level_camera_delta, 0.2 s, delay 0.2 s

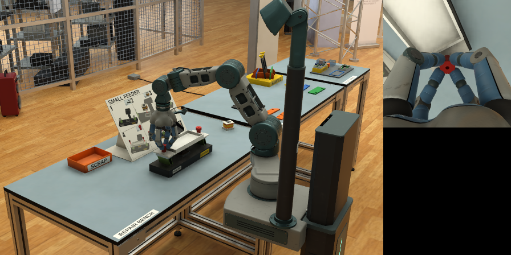R -115 861 1897, 0 100 0, -34 0 -94, 19, tips 0 -18 157, 19 0 157, 0 20 157, -19 0 157. Base. Camera 995, 0 38 92, 100 0 0

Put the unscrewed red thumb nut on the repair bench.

R500499499500390500485t500530480i456500465m500456465r542500467 B500500500
